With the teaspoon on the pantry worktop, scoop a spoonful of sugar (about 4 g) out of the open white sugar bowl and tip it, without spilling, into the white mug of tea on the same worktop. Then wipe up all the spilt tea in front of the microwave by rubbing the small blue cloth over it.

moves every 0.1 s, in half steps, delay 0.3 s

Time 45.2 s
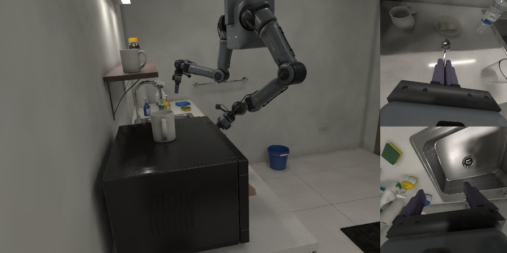C518 R464591781477596517502518402094e549560721 L514624600422562509512500599007e605542541

L506558502502500513500
L506572502503500516500
L503566503502500511500
L502552501502500507500
L501542498
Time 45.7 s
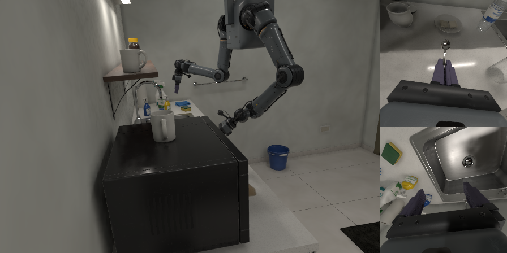C518 R464591781477596517502518402094e549560721 L514636600416554510512500599007e604547549

L501536498499500502500
L501528498
L502518501500500500519
hold
L500502500
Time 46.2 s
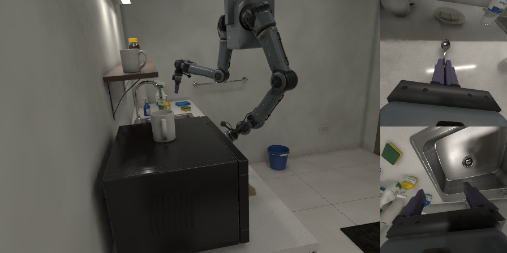C518 R464591781477596517502518402094e549560721 L515647600414550510512499599007e602552557

hold
hold
hold
L500498500500500500514
L500482500
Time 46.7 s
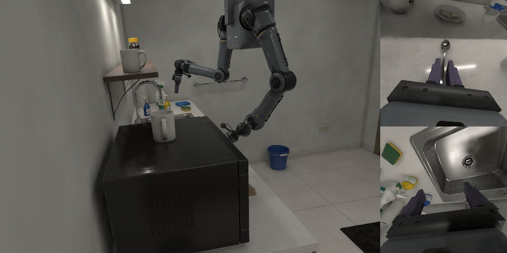C518 R464591781477596517502518402094e549560721 L515649600414551510512499599026e601552558

L503462499
L503442499
L501424503
L499416502
L498418499
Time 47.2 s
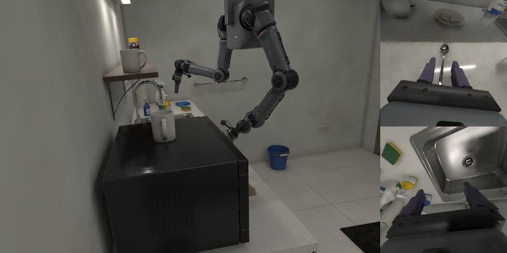C518 R464591781477596517502518402094e549560721 L515641599414551510512499599040e604549553

L498432499
L498450499
L500474500
hold
hold
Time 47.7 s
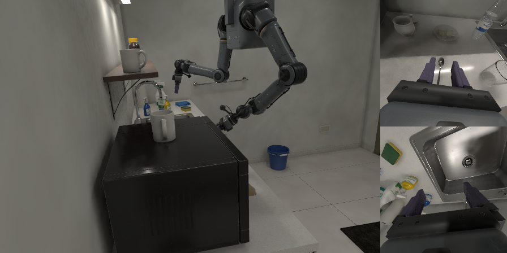C518 R464591781477596517502518402094e549560721 L515621600415551510512499599040e607541542

hold
R504510495494496492482 L500490475495498496500
R509528492489492482500 L500480443491494490500
R510562489486490478500 L500470411484492486500
R511594487484488478500 L501464391480488483500
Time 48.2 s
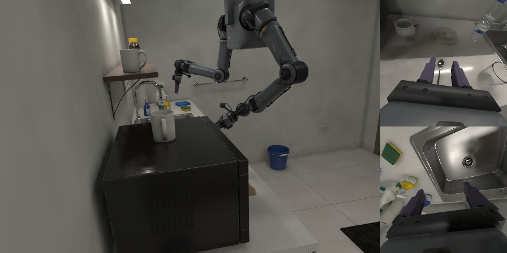C518 R464592781479597516503517401094e548559722 L515619598415552509511501599040e607540540

R511608487487490481500 L502462380479486480500
R507604492490492486500 L503460379479486482500
R506584496493494489500 L504458377479488482500
R505560497496496494500 L504458381479488482500
R503532499 L503464404482488485500
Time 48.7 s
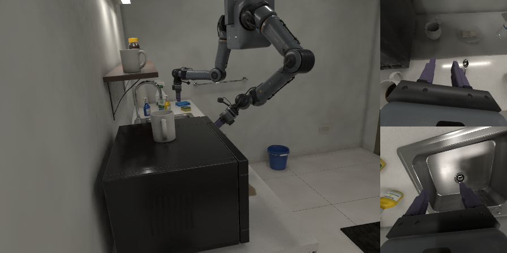C518 R467619778498600501515501401076e542558725 L516608565426566488501519598040e606524524

R502508501500500500500 L501476435487492489500
L498490468493496496500
L499496489
hold
L500500500
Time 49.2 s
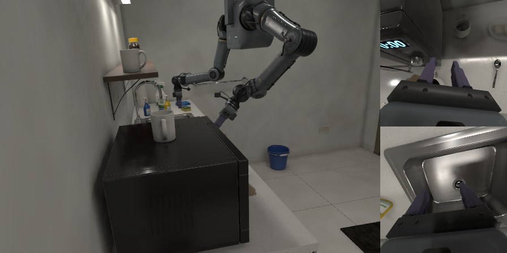C518 R467624778500600500516500401076e541557726 L516601546434570475497531595040e601508514

hold
B499497500
B498490500
B497481500
B496474500
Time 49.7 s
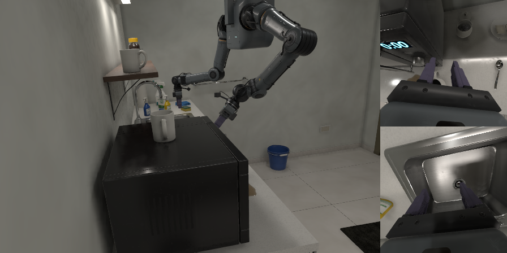C518 R467624778500600500516500401076e541557726 L517601546434570474496531595040e601508514

B495467499
B494460499
B493454500
B492449500
B491444499
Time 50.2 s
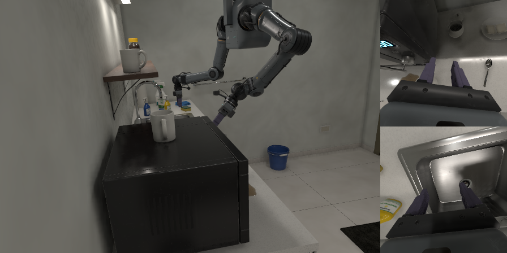C518 R468625794500600500516500401076e541557742 L516601562434570475497531595040e601508530

B491440499
B490437500
B490434500
B489432499
R499500502 B489430499
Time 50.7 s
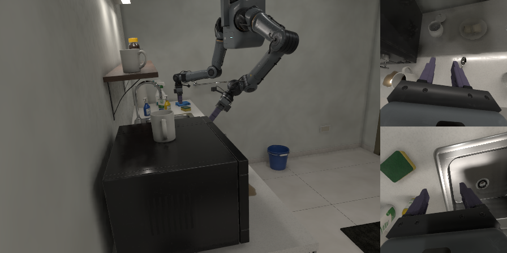C518 R468624826500600500516500401076e541557774 L516601594434570475497531595040e601508562

B489430499
B490432499
B490433499
B490435500
B490438500
